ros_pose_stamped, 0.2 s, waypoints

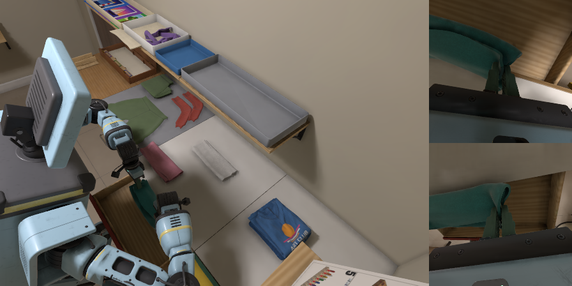R 346 -213 824, -8 21 -97, -1 -98 -21, 6. L 343 6 823, -8 -21 -97, -1 98 -21, 8. Base. Camera 201 -669 1831, 44 49 -75, 77 -64 3
right_pose: {position: {x: 0.3462, y: -0.2133, z: 0.8238}, orientation: {x: -0.994, y: -0.001, z: 0.038, w: 0.106}}
right_gripper: {position: 0.0064}
left_pose: {position: {x: 0.3427, y: 0.0056, z: 0.8235}, orientation: {x: 0.002, y: -0.993, z: 0.108, w: 0.042}}
left_gripper: {position: 0.0080}
base: {forward: 0.0000, left: 0.0000, turn_left: 0.000}

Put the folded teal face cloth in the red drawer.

right_pose: {position: {x: 0.3256, y: -0.1939, z: 0.8198}, orientation: {x: -0.994, y: 0.000, z: 0.031, w: 0.103}}
right_gripper: {position: 0.0045}
left_pose: {position: {x: 0.3228, y: 0.0238, z: 0.8195}, orientation: {x: -0.001, y: -0.994, z: 0.105, w: 0.031}}
left_gripper: {position: 0.0041}
base: {forward: -0.0005, left: 0.0002, turn_left: 0.001}
